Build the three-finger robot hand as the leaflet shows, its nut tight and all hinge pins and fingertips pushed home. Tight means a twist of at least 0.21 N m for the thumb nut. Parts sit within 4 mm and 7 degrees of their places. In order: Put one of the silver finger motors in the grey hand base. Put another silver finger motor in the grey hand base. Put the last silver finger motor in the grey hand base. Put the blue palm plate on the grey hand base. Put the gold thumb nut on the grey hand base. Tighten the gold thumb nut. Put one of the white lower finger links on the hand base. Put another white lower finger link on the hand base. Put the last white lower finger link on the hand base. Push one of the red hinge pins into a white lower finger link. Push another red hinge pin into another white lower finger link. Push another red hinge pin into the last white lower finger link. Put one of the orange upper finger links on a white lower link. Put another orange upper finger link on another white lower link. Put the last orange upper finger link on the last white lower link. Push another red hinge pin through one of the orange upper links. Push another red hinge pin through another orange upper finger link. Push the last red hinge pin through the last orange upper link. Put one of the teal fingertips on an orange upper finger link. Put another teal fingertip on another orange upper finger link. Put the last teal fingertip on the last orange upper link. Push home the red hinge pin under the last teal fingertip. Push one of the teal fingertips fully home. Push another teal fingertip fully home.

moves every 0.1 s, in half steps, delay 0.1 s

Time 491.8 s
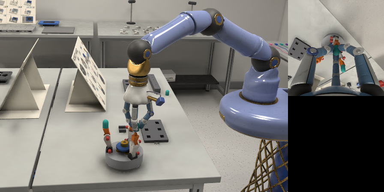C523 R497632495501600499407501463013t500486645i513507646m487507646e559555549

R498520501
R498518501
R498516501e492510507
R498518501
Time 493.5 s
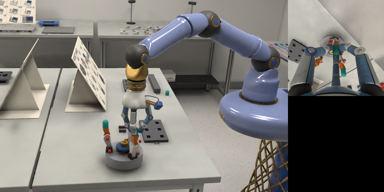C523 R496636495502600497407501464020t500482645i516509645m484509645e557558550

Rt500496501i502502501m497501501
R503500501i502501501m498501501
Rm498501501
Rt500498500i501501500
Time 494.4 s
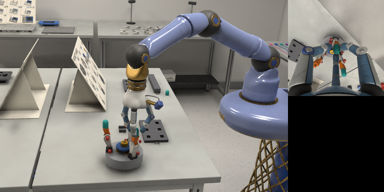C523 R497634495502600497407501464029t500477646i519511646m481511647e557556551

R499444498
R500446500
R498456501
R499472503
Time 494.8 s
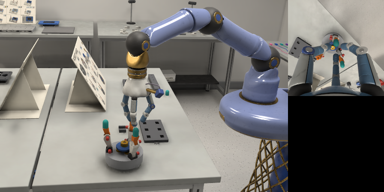C523 R497624495502600497407501464029t500477646i520511646m480511647e559554550

R500486500
R500494500
hold
hold
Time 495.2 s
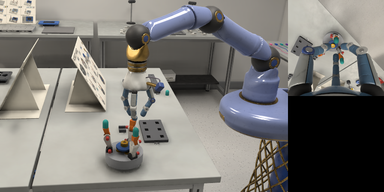C523 R496621495502600497407501464029t500477646i520511646m480511647e559554550

hold
B498497500
B492490500
B485480500
B479471500
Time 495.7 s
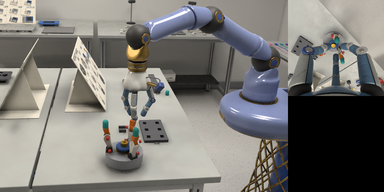C523 R498621498503600497407501464029t500477646i520511646m480511647e562554555

B477467500
B477468500
B482475500
B489485500
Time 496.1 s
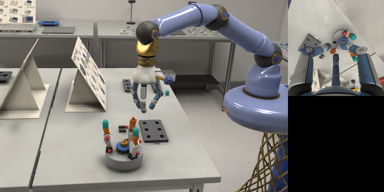C523 R505621513502600497407501464029t500477646i520511646m480511647e569554568

hold
hold
hold
hold
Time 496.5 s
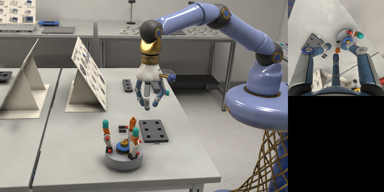C523 R507621515502600497407501464029t500477646i520511646m480511647e570554570

hold
hold
R504508488498498504500t500501500i499499500m502499500
R510520478495494510500t500504500i496498500m504498500
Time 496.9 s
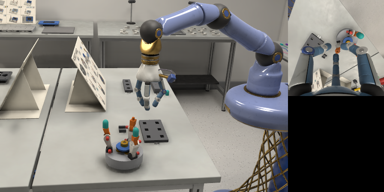C523 R507621515502600497407501464029t500477646i520511646m480511647e570553570

R515540470492490514500
R516560469489486521500t500499500i499500500m501500500
R516584472488484526500t500506498i492495496m509495496
R513598476485482530500t500501500i499499500m501499500
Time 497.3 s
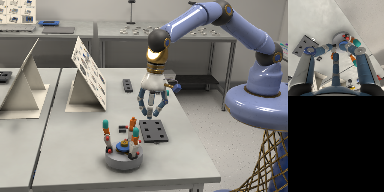C523 R509631509491599491411487457023t500480646i516510646m484510647e572548571

R508604479485480530500t500505498i494496497m506496497
R503598482487482529500t500510495i487492493m513492492
R500584488491486524500t500500501i499500500m501500500
R498568492494490517500t500503499i496498498m504498498
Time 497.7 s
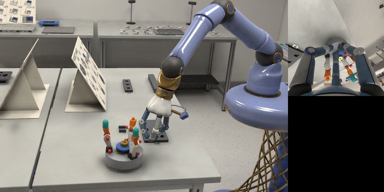C523 R511652504473594480422466448002t500488643i507504642m493503642e573550568

R494550494496494509500t500493504i509506505m491506505
R492534495498498504500i507504504
R493518497
R497508499
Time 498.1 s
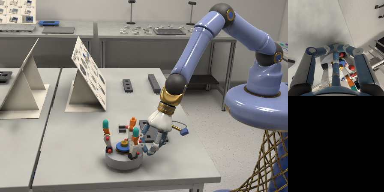C523 R510661503468592477426461446016t500483646i514508646m487508646e572554565

hold
hold
hold
R495498499
R490498495
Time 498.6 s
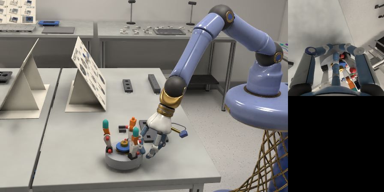C523 R509661502468592477426461446019t500482647i515509647m485509646e572554565

R486498492
R488500491
R491498493m499501501
R495498496
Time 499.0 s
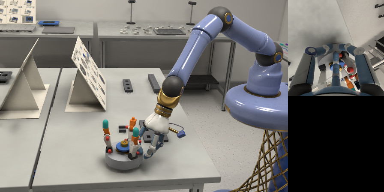C523 R507661501468592477426461446019t500482647i515509647m485508646e571556565

Rm499501501
R497500499m499502501
Rm498503501
Rm498504501
hold
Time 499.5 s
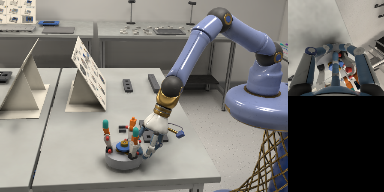C523 R506661501468592477426461446019t500482647i515509647m485507646e570556565

Rm498505501
hold
R498494501m498506502
R499482503
R502472503m498506502
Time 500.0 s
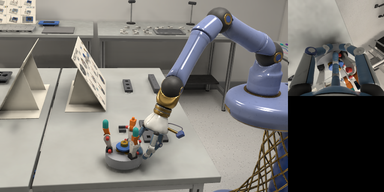C523 R506660501468592477426461446019t500482647i515509647m485507646e571555565

R504474502m498506502
R504482502m499502500
R502488503m501498499
Rm501497499
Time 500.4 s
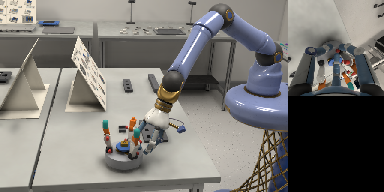C523 R507656501468592477426460446022t500482647i515509647m483512648e572552566

Rm501497499
R502498499
hold
hold
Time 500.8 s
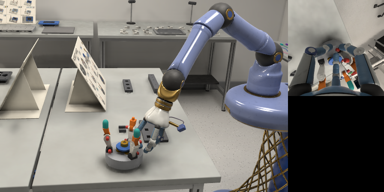C523 R507655501468592477426461446020t500482647i515509647m484509647e572552567

hold
R500478500
R500452500
R503424501e513466525
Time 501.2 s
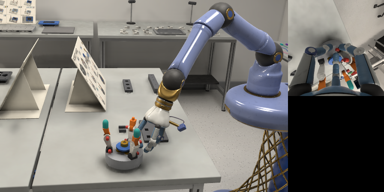C523 R507652501468592477426461446020t500482647i515509647m484509647e573550568

R503406501
R501402502
R502410499
R501434497
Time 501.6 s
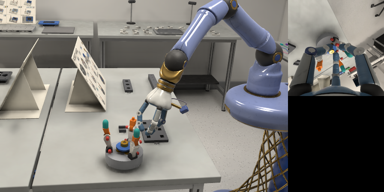C523 R508633502468592477426460446020t500482647i515509647m484509647e577542573

R499456498500500500500
R499476498
R498490501
hold
